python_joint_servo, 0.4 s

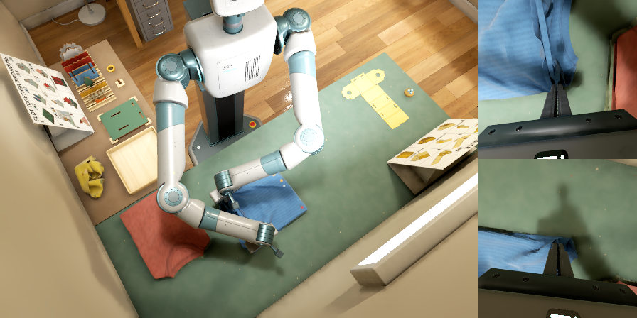R joints 78 27 -100 77 83 -73 41, 685 -180 58, 0 0 -100, 18 -98 0, 3. L joints 80 -15 -110 81 -97 71 -70, 455 -223 58, 0 0 -100, 18 -98 0, 4. Torso joints 794. Base. Camera 781 -331 1452, -32 16 -94, 43 90 1
right.servo_j([1.367, 0.480, -1.745, 1.343, 1.447, -1.270, 0.713])
right.gripper.move(0.003)
left.servo_j([1.400, -0.262, -1.917, 1.416, -1.697, 1.248, -1.229])
left.gripper.move(0.004)
torso.move(0.794)
base.move(0.000, 0.000, 0.000)

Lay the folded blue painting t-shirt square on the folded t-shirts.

right.servo_j([1.364, 0.481, -1.745, 1.340, 1.445, -1.267, 0.710])
right.gripper.move(0.002)
left.servo_j([1.395, -0.268, -1.920, 1.404, -1.700, 1.244, -1.232])
left.gripper.move(0.003)
